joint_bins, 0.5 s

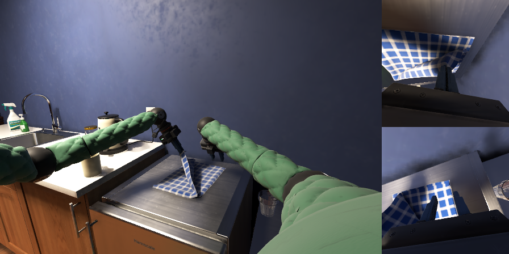R joints 65 7 -64 65 33 -80 56, 1031 72 215, 50 -6 -87, -11 -99 0, 39. L joints 58 35 -47 74 76 -79 106, 987 256 247, 21 -45 -87, 95 -10 28, 2. Torso joints 740. Camera 187 -204 591, 87 43 -24, 43 -90 -4

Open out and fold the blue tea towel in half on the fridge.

128 126 128 125 128 129 127 90 127 129 129 129 129 129 127 10 128
